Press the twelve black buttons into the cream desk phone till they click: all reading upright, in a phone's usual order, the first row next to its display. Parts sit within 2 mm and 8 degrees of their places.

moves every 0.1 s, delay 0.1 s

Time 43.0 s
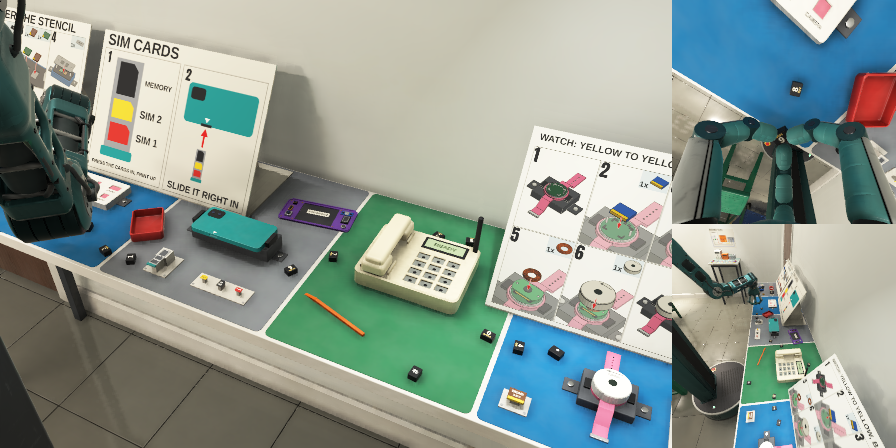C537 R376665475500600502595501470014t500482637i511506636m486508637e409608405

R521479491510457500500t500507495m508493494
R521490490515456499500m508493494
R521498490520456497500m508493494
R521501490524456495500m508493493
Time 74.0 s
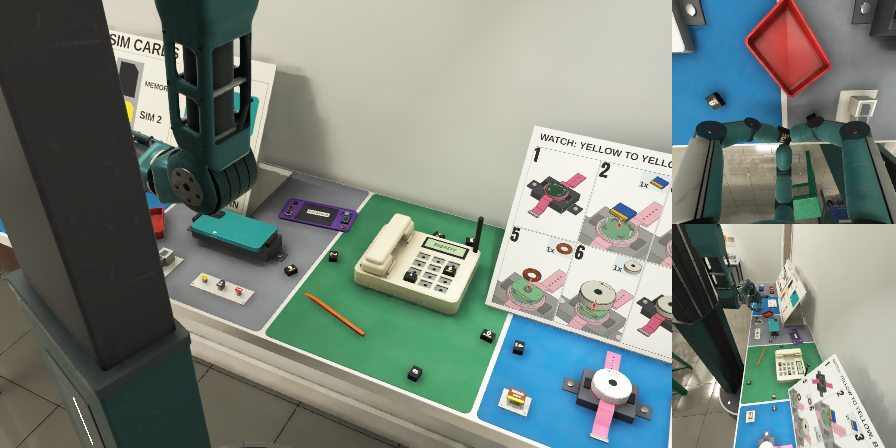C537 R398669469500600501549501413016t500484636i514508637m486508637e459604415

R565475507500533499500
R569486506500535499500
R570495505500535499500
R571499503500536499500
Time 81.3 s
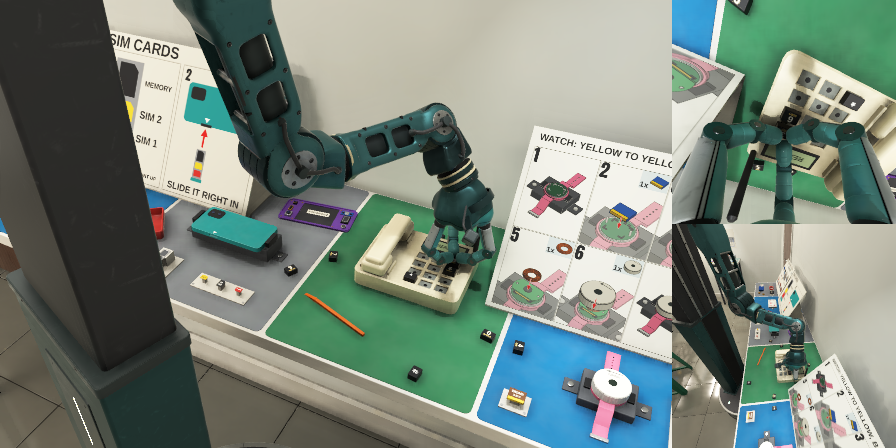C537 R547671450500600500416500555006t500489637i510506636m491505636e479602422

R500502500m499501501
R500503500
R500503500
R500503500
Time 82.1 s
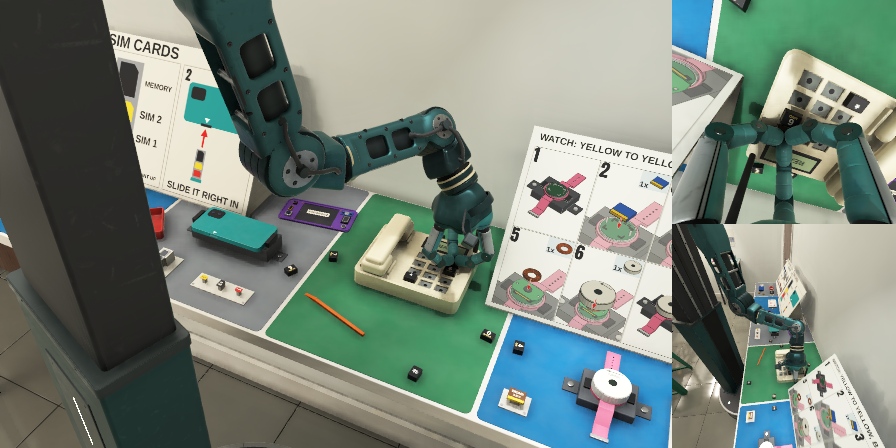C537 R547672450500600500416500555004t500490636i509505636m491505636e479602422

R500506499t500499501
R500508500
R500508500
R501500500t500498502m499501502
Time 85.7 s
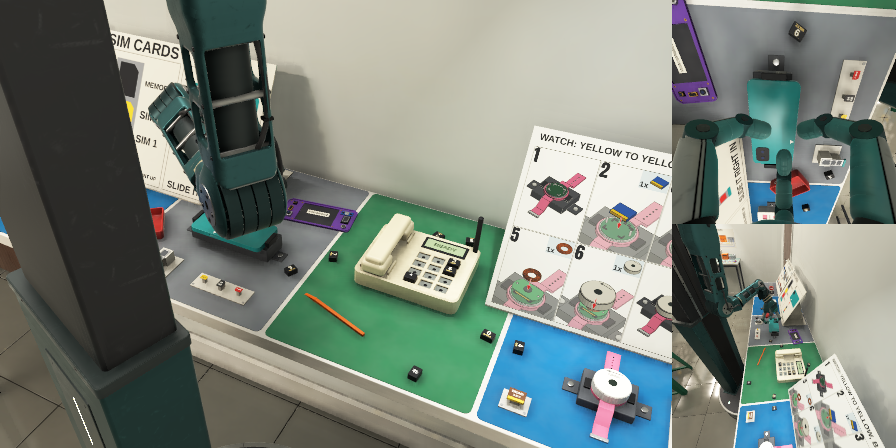C537 R449663471502600500422501438033t500475637i521512637m479512636e468604403

R430499514499475501500
R430500513499475501500
R431500513500475501500
R432500513500475501500
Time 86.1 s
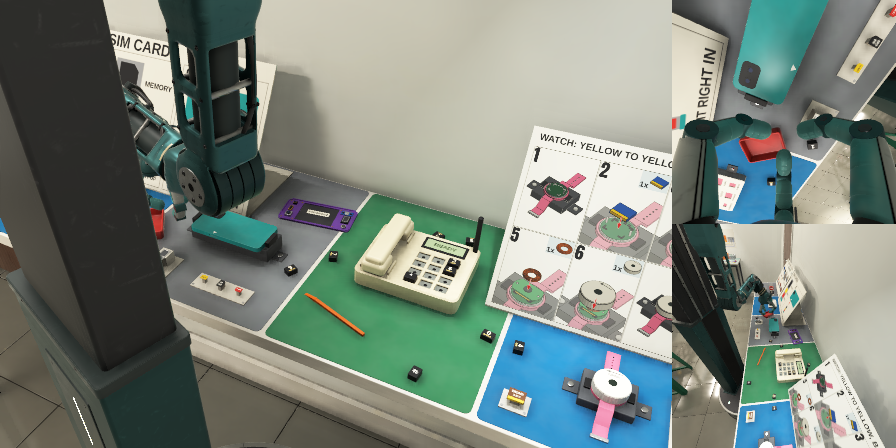C537 R421663477501600500448500415033t500475637i521512637m479512636e459604416

R432502513500475501500
R435507513500476501500
R442516513500479501500
R452523512500483501500
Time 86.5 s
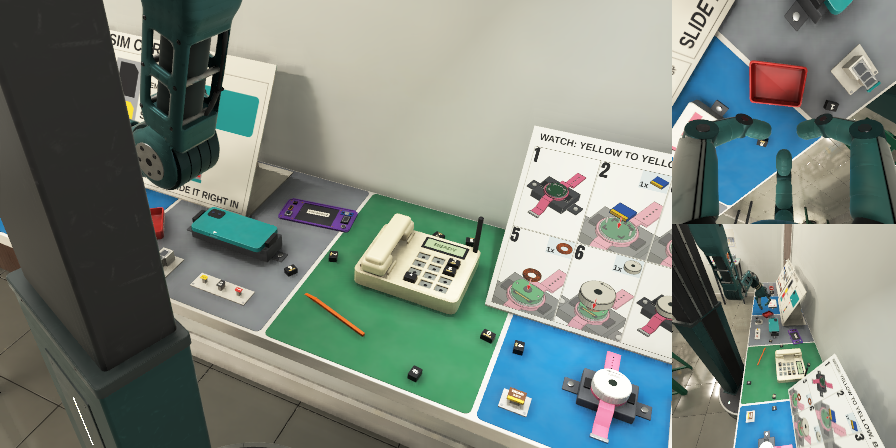C537 R393664482501600500481500402033t500475637i521512637m479512636e443600427

R467526508500488502500
R481523504500492502500
R493516502
R498508501
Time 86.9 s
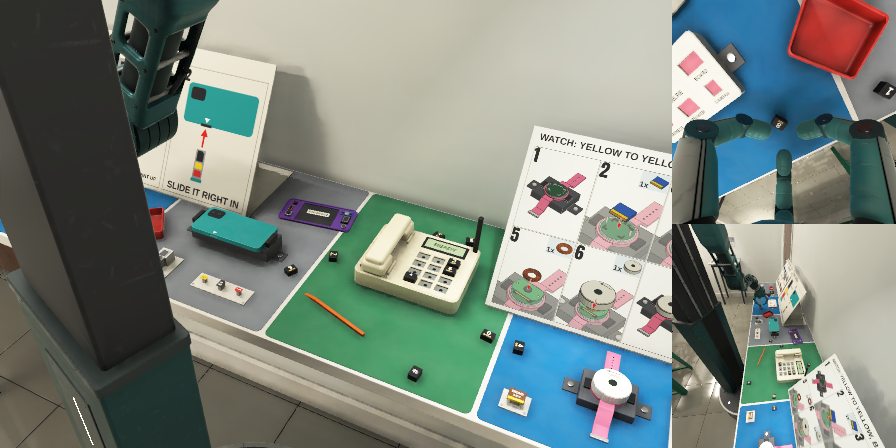C537 R378674486501600499500499400033t500475637i521512637m479512636e430594434

R500503501
hold
hold
hold
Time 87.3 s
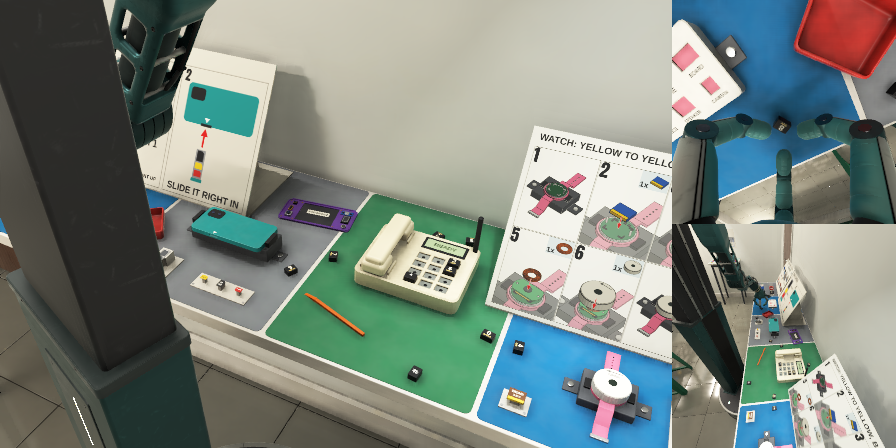C537 R378676486500600500501500400033t500475637i521512637m479512636e429593435

R501502500
R501504501500499500500
R501506501501498500500
R500506502501498500500
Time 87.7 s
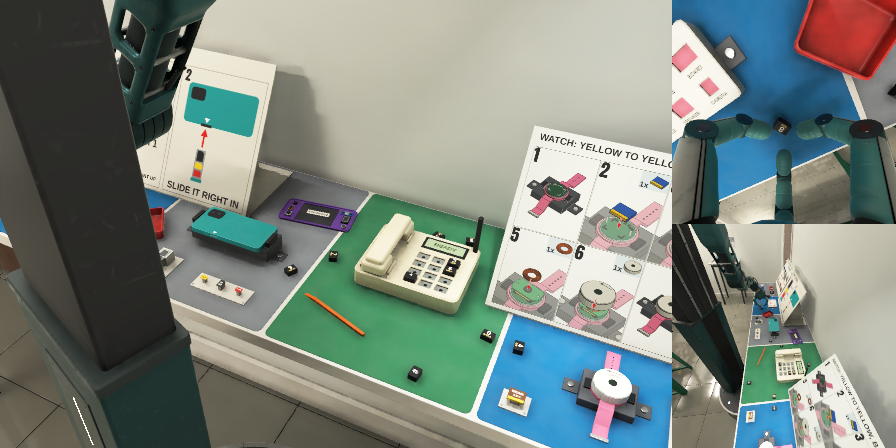C537 R378677486500600500501500400033t500475637i521512637m479512636e429593435

R500506501500498500500
R500506501
R501506501
R500505501
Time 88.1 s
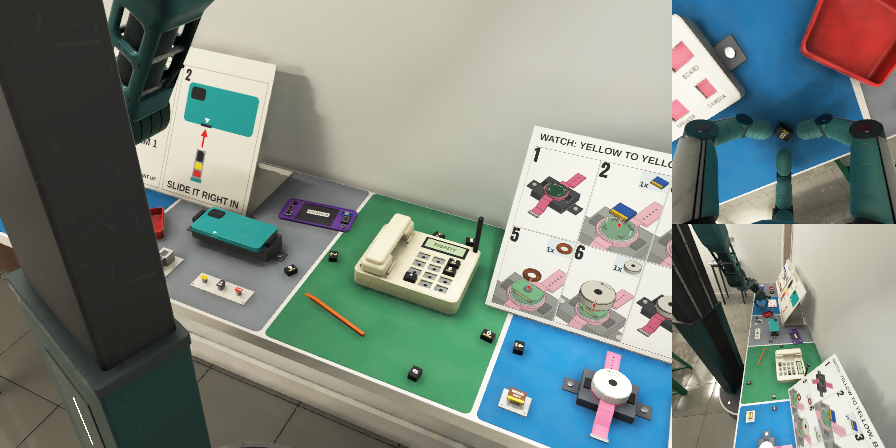C537 R378680487500600500504500400033t500475637i521512637m479512636e428593436

R500504500
hold
hold
hold
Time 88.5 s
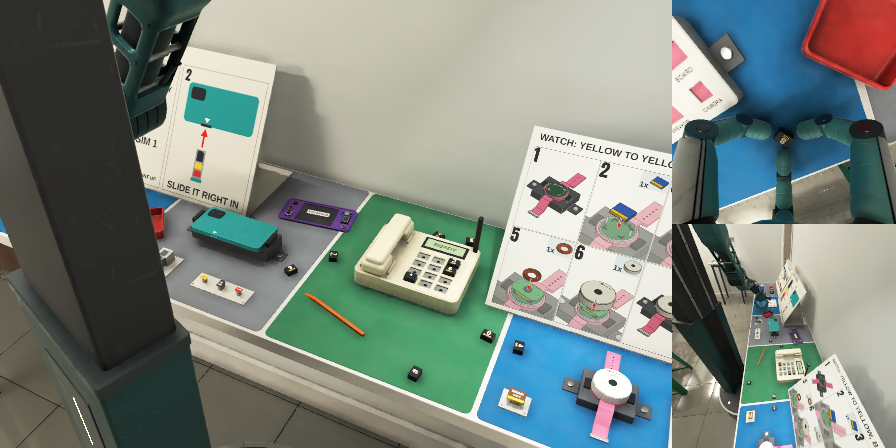C537 R378681487500600500504500400033t500475637i521512637m479512636e427592437

Rt500506499i495497499m504498500
R500499500
Rt500506500i495497500m504498500
Rt500503500i496498500m504498500
Rt500503500i496498500m504498500
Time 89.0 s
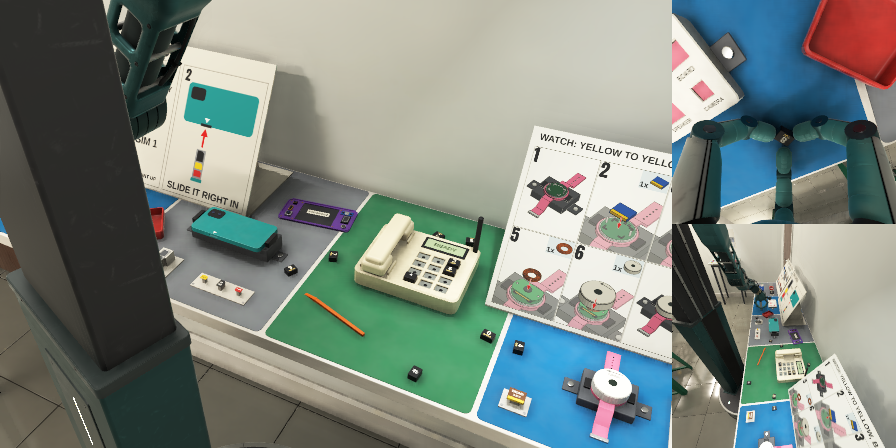C537 R378681487500600500504500400023t500481636i517510636m482510636e427592436

Rt500503500i496497500m504498500
Rt500503500i496498500m504498500
Rt500504500i499500500m501500500
Rt500501499i497498498m503498498
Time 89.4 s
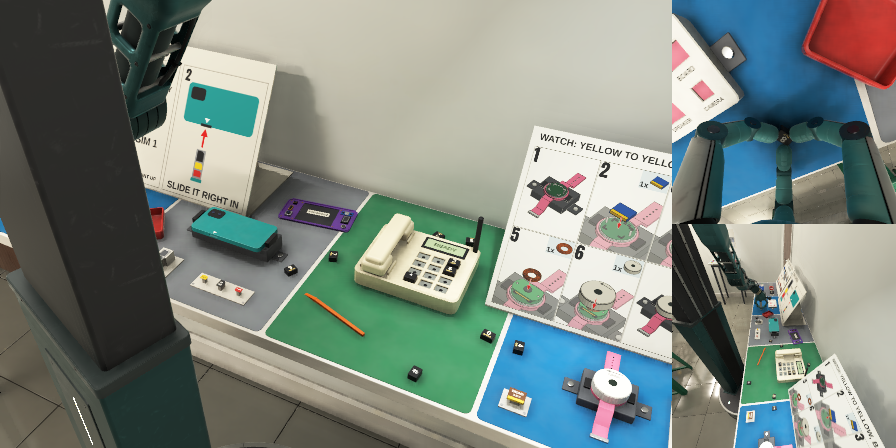C537 R378681487500600500504500400016t500484637i514508637m485509637e427592436

Rt500502497i494496495m506496495
R500500499t500504496i491495493m509495493
R500497499
R501491499
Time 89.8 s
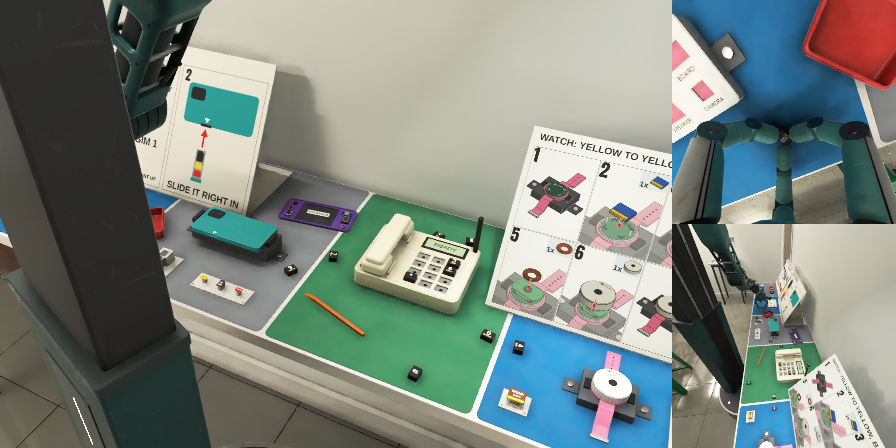C537 R378681487500600500504500400016t500485636i514508637m485509637e427592436

R506479500500503500500
R515467501500506500500
R531460499500510500500
R546459496500515500500
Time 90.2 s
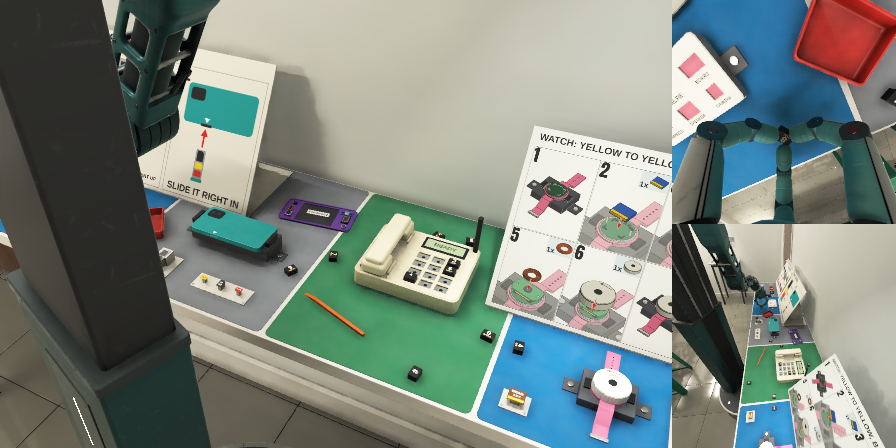C537 R381673487500600500500500400016t500485636i514508637m485509637e433596433

R560467495500520500500
R568478494499523499500
R572488494499525499500
R572495493499525499500
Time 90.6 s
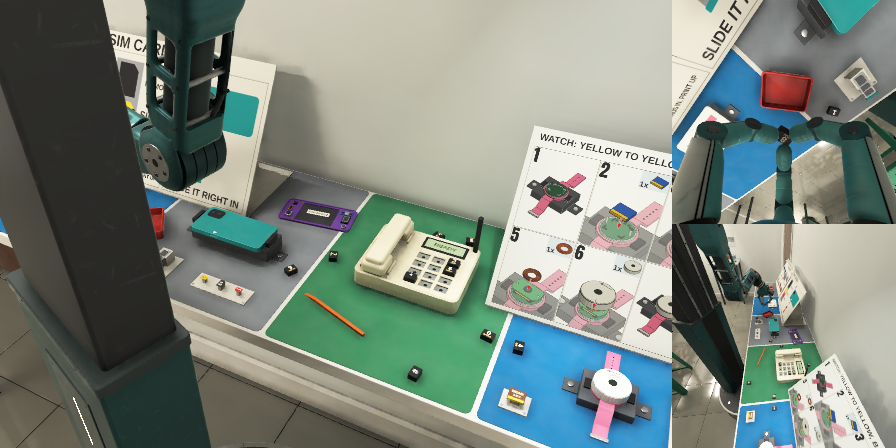C537 R404659485499600501474500403016t500485636i514508637m485509637e449602424

R573500492500525499500
R572501491500525499500
R572502489500526499500
R572502487500526499500
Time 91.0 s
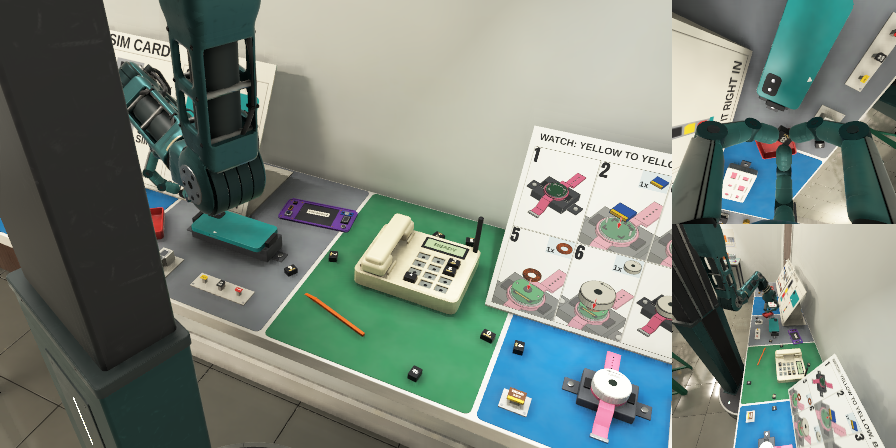C537 R433658481499600500442500419016t500485636i514508637m485509637e462604413

R571502484500525499500
R570502482500525499500
R570502479500525498500t500503498i491496493
R570502478500525498500
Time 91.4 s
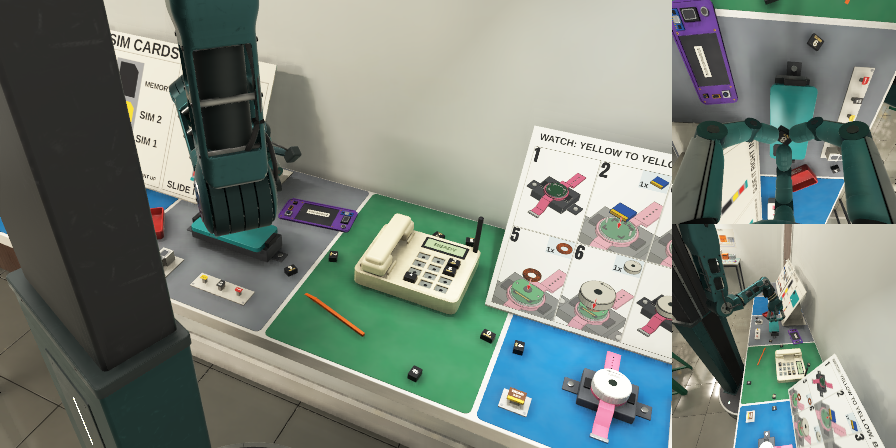C537 R462659475499600500417499444016t500484636i514508637m485509637e466604401

R569501477499525499500
R569501476499526499500
R568501474500526498500
R567500471500525498500
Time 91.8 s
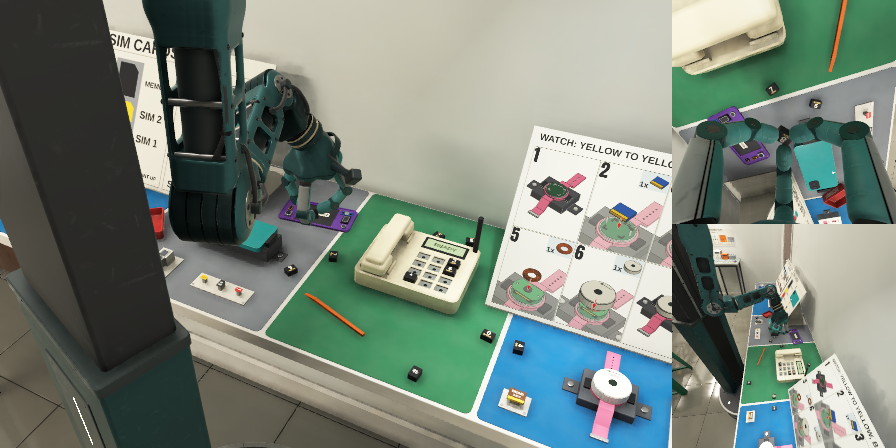C537 R491659465498600500403498477016t500484636i514508636m485509637e460603397

R566499469499525498500
R566501469499525498500
R561507471499523498500
R555514473499521499500i491496494m510495493
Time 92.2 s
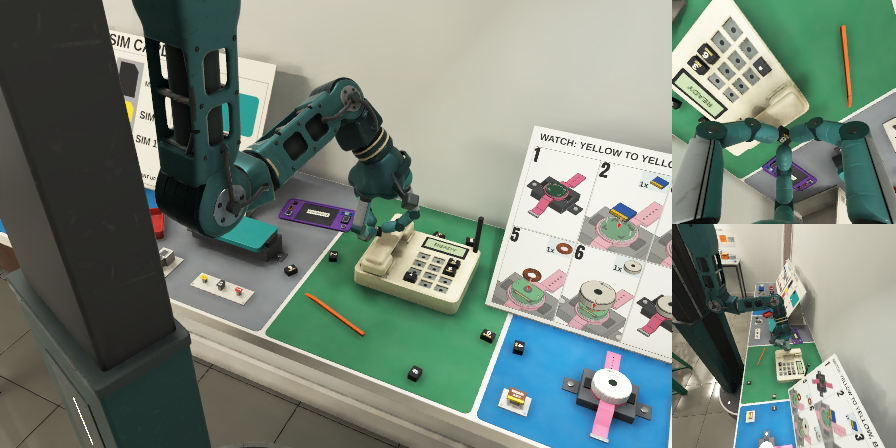C537 R517659452499600500401499513016t500484636i514508636m485509637e458604405

R542521479499516499500
R528524486499510498500
R514519493499505498500
R506511497i491496494
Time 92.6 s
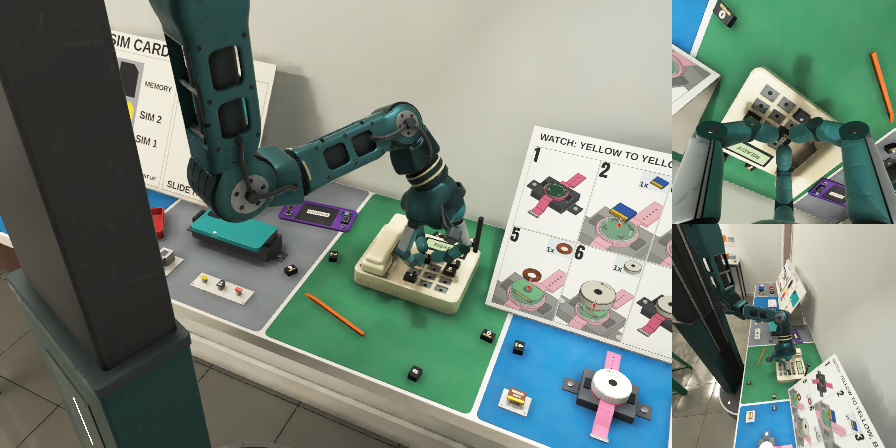C537 R535667444499600500406499535016t500484636i514508636m485509637e465604412

R502504500500501499500i491496494
Ri491496494
Ri491497494
R500501500i491497494
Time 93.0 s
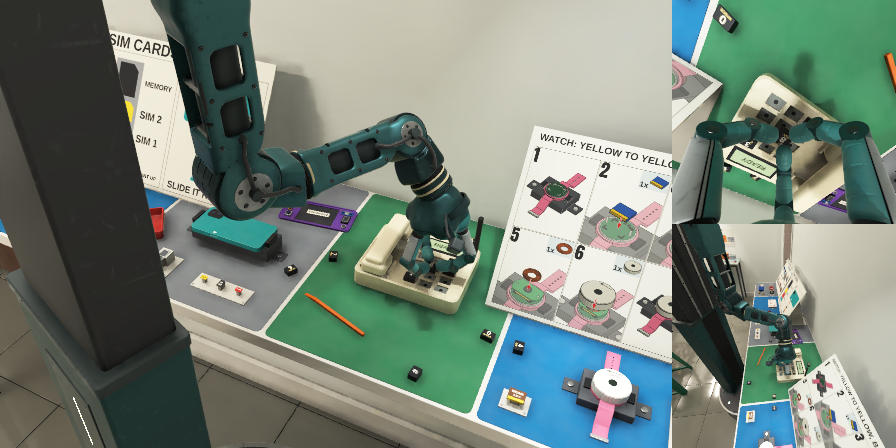C537 R537669443500600500407500537016t500484636i514508636m485509637e466604413

Ri491497494
R500502500i491497494m510495492
R500503500501500500500i491497494
R500503500t500503499i491497494
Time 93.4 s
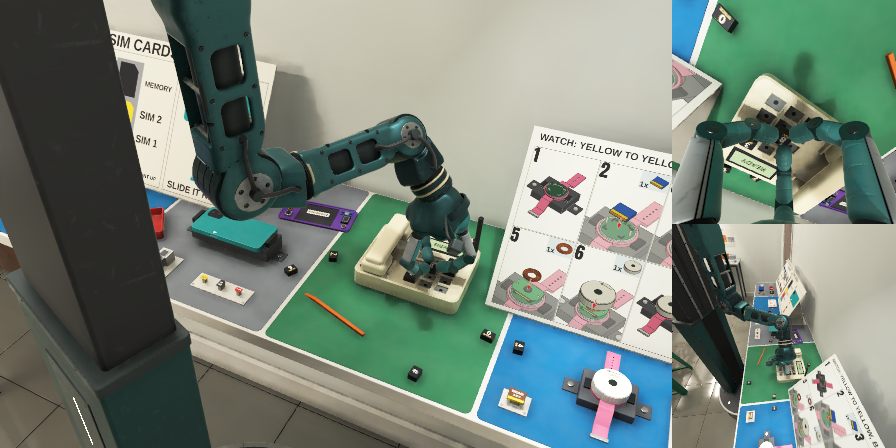C537 R537670443500600500407500537016t500484636i514508636m485509637e466604413

R499504500501500499500i491497495
R500504500501500499500i491497495
R500503500i491497494
R500502500i491497494
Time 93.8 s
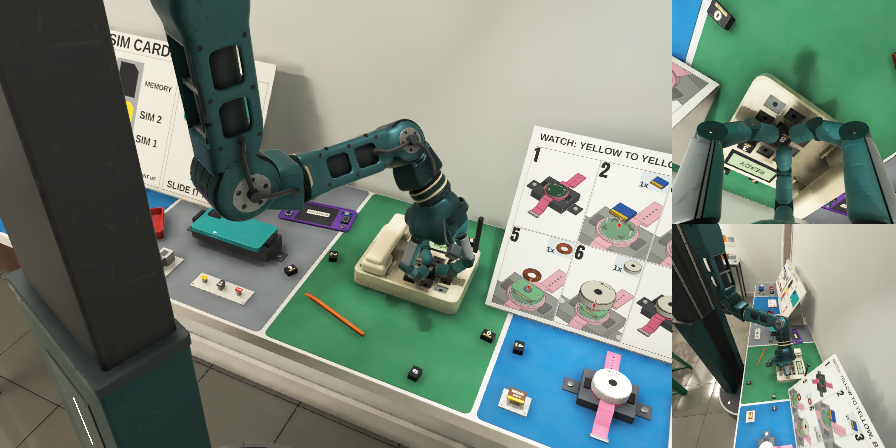C537 R536672443501600501407500537016t500484636i513508637m485509637e465604413

R500502500i491497494
R500503500i491497494
Ri491497494
R500502500i491497494
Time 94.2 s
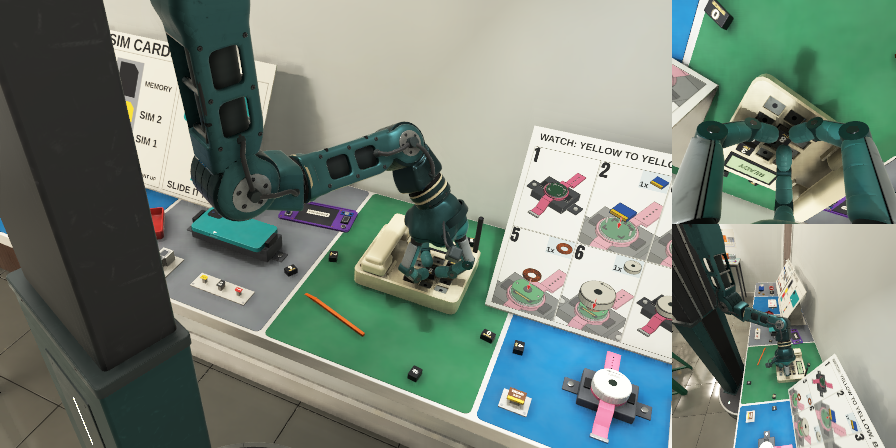C537 R536673443501600501407500537016t500484636i513508636m485509637e465604413

R500503500i491497494
R500504500i491497495
R500499500i491497495
Ri491497495
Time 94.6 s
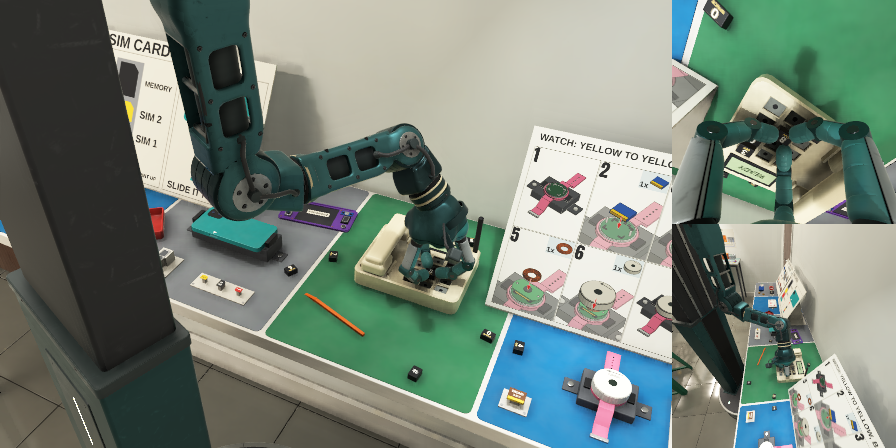C537 R537673443501600501407501537016t500484636i513508636m485509636e466604413

Ri491497494
Ri491497494
Ri491497494
Ri491497494
Ri491497494
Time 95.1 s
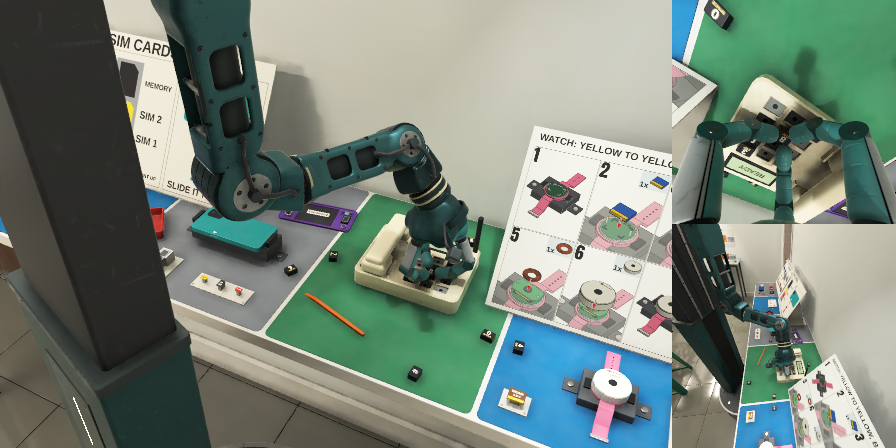C537 R537673443501600501407500537016t500484636i513508637m485509636e465604413

R500502500i491497494
R500503500i491497494
R500504500i491497494
R500505500i491497494
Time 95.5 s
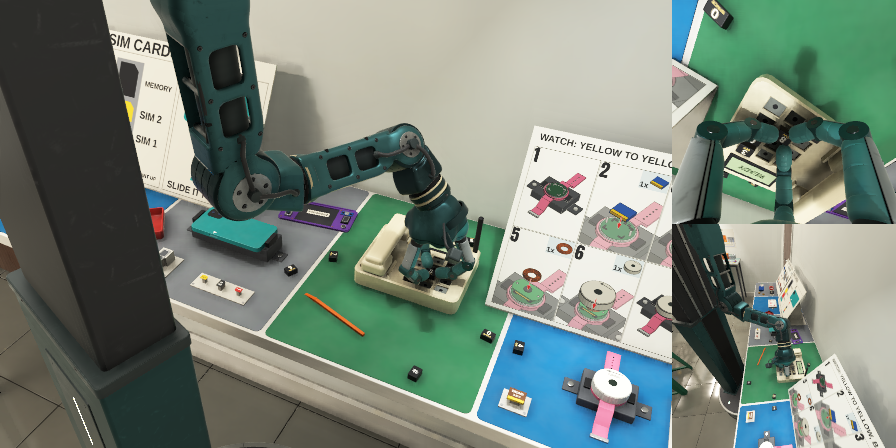C537 R537673443501600501407501537016t500484636i513508636m485509636e465604413

R500507500i491497495
R500508500i491497495
R501500501i491497496
Ri491497496
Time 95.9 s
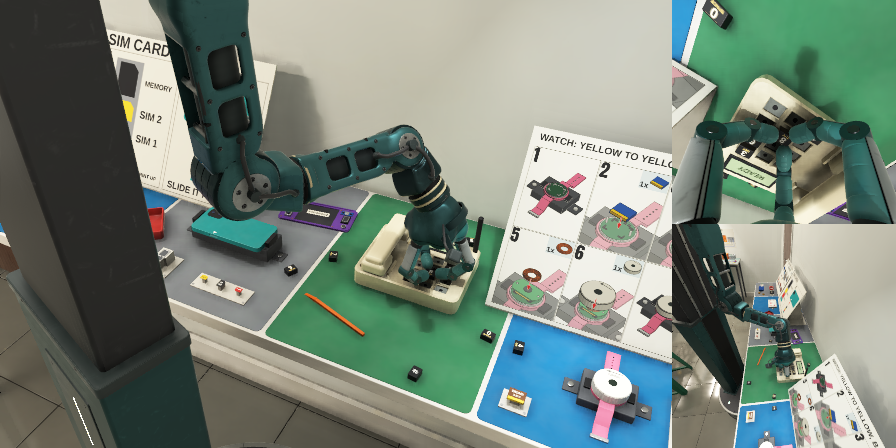C537 R537674443501600501407501537016t500484636i514508636m485509636e466604413

Ri491497495
R500501500i491497495
Ri491497495
Ri491497495
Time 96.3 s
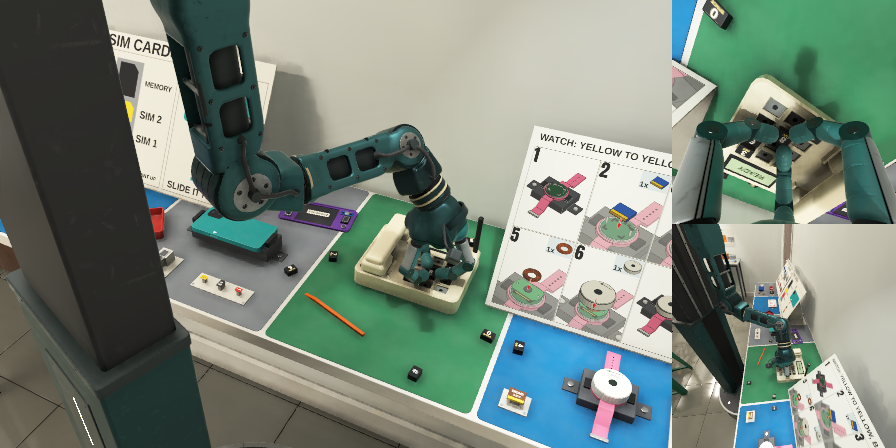C537 R537673443501600501407501537016t500484636i513508636m485509636e466604413

Ri493498496m508495495
R500501501t500501500i497499499m503498498
R500500501t500499500i501500500m499500500
Rt500498500m499501500
Rt500497500i502501500m498501500
Rt500497500i503502500m497502500
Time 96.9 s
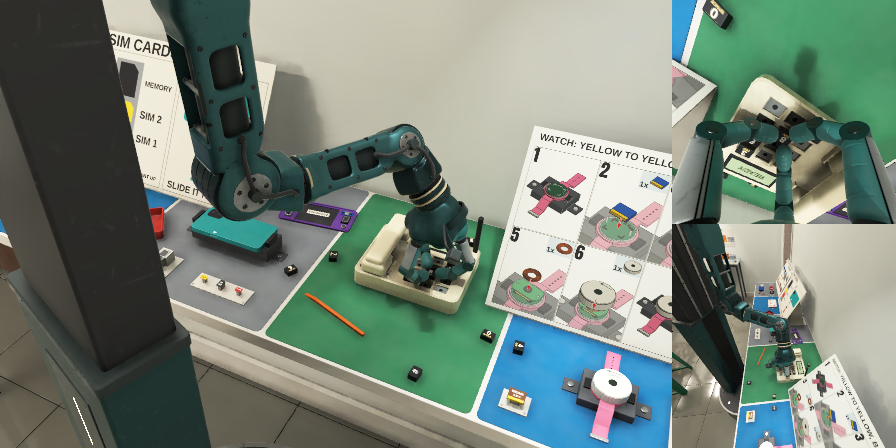C537 R537673443501600501407500537017t500483636i514508636m484509636e466604413

Rm499501500
hold
Ri502501500
R500498499
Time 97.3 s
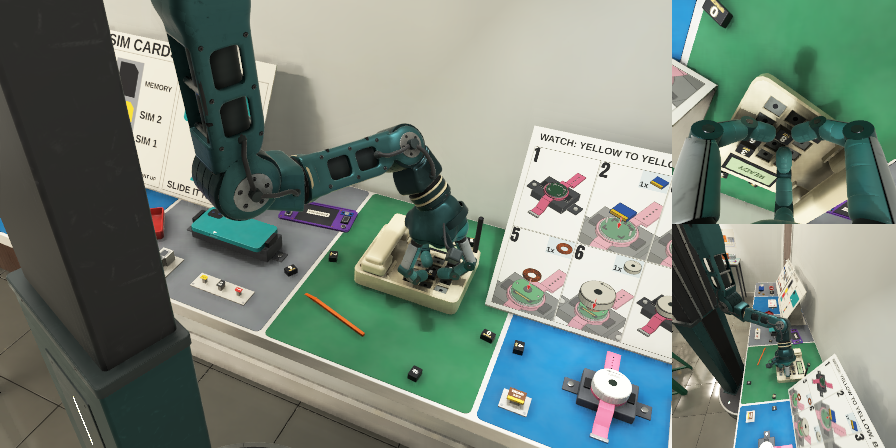C537 R537673443501600501407500537022t500481636i516509636m482510636e466604413

R500496499500501500500
R503493496500506500500
R506490492500511500500t500497500i502501500m498501500
R512492485500520501500t500495500i504502500m496502500
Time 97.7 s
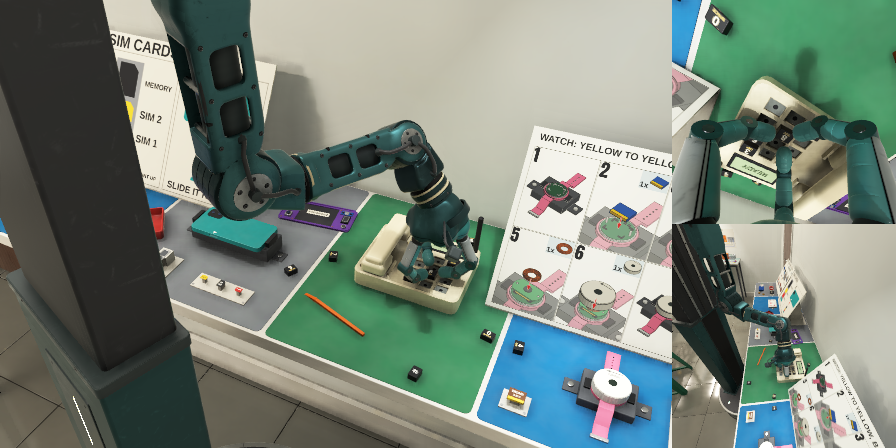C537 R537671442501600501409500543023t500480636i517510636m482510636e466604413

R516497479500529501500
R519500474500536501500
R521500470499540501500
R522500469499542501500
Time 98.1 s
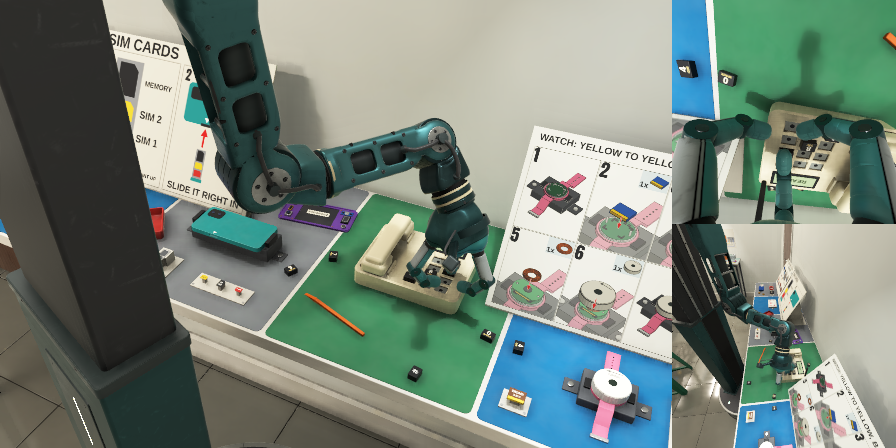C537 R544670433500600502436499577032t500476636i521512636m479512636e472604416

R522500470499542501500
R521501473499538501500t500500501
R518504476498534500500
R513510482498525500500
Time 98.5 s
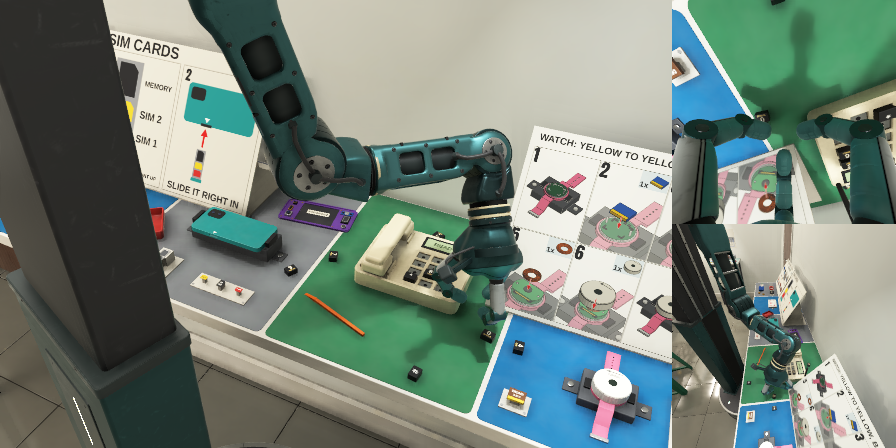C537 R553670421500600501488499599033t500475636i521512636m479512636e487601419

R509515488499517500500
R505514494500509500500
R501509498
R500504500
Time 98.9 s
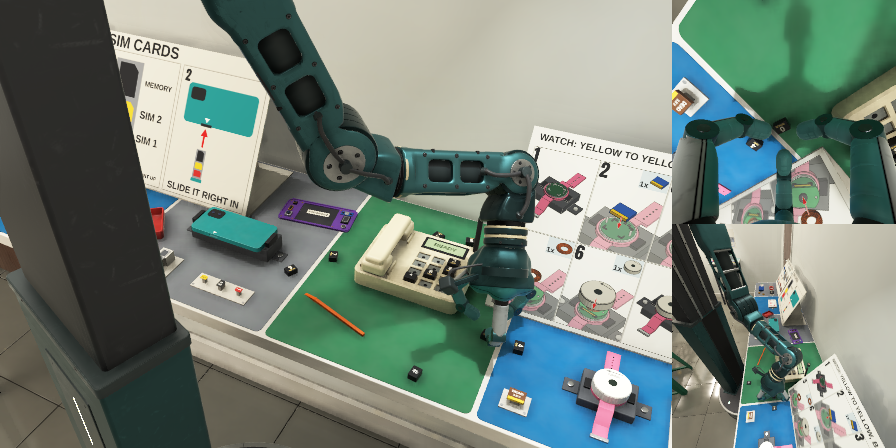C537 R556676416500600500510500599033t500475637i521512636m479512636e497597419

hold
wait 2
R500501500
R500503500
R501505500
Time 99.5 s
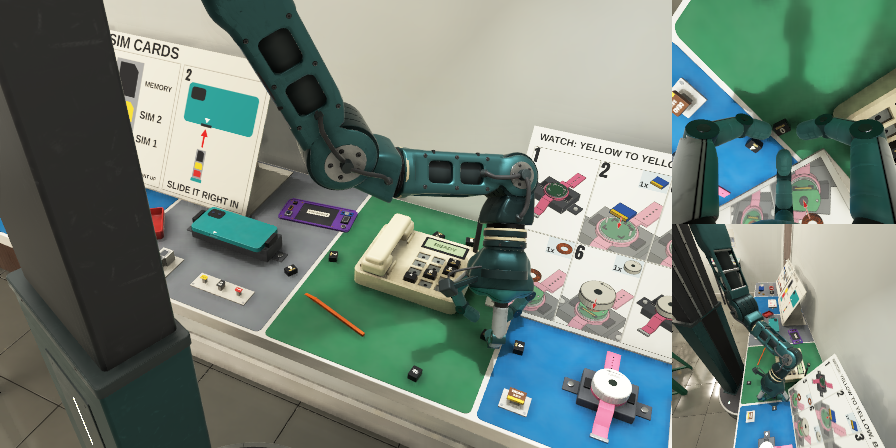C537 R556677416500600500510500600033t500475637i521512636m479512636e497597419

R500506500
R500506500
R500506500
R501505500
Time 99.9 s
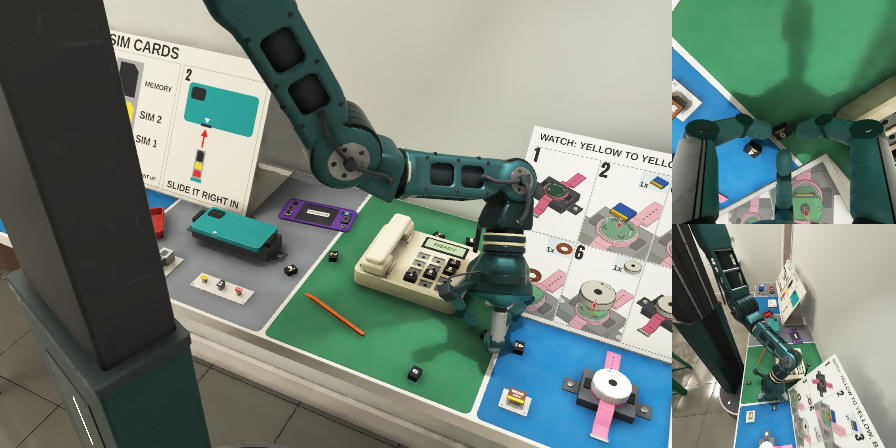C537 R556679416500600500510500600033t500475637i521512636m479512636e498597420

R501504500
R500503500
hold
hold
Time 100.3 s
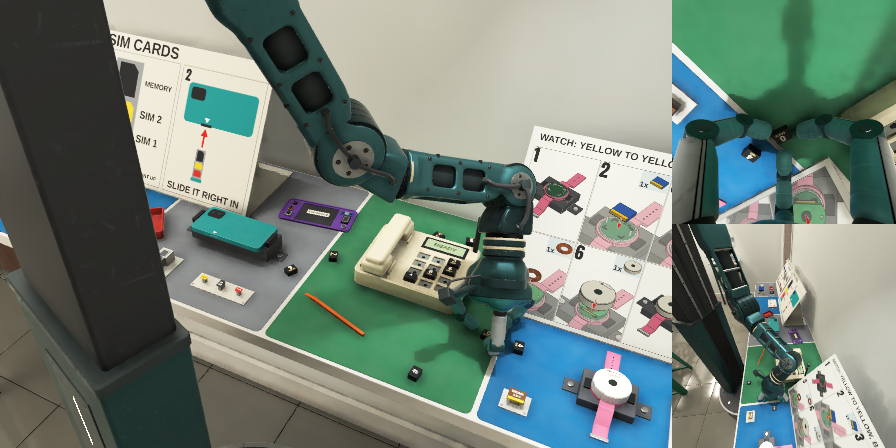C537 R556681416500600500510500600033t500475637i521512636m479512636e499596420

R500500499t500501500
Rt500505500i496498500m504498500
R501500499
Rt500505500i496498500m504498500
